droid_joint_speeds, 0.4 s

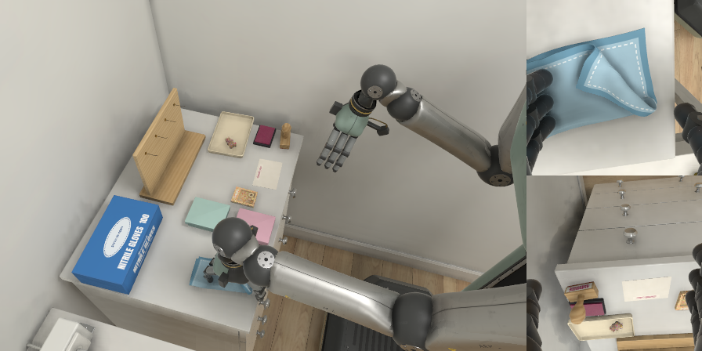R joints -12 -1 4 131 2 -104 -97, 418 -260 927, 25 0 -97, 0 100 0, 126, tips 0 -75 145, 23 74 147, 0 74 147, -23 74 147. L joints 20 -5 -4 76 -20 -98 11, 567 145 820, -2 0 -100, -97 26 2, 107, tips 0 63 145, 23 -60 147, 0 -61 147, -23 -62 147. Torso joints 840. Camera 453 456 1714, 12 -57 -81, -97 -26 4

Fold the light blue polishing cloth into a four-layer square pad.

[0.00, 0.00, 0.00, 0.00, 0.00, 0.00, 0.00, 0.00, 0.000, 0.000, 0.000, 0.000, 0.000, 0.000, 0.000, 0.000, 0.000, 0.000, 0.000, 0.000, 0.04, -0.02, 0.04, 0.00, -0.10, -0.05, -0.16, 0.14, 0.000, 0.000, 0.000, 0.000, -0.003, -0.001, 0.000, -0.003, 0.000, 0.000, 0.000, 0.000, 0.000]
